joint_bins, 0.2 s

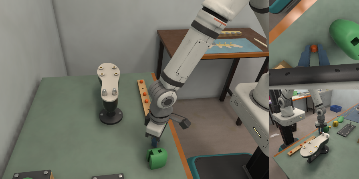R joints -11 39 115 -1 27 44, 530 90 799, 0 -1 -100, 52 85 -1, 17. Torso joints 480. Camera 666 557 1404, -9 -79 -61, -100 9 2

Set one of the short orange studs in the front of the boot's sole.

131 117 127 128 140 121 0 128
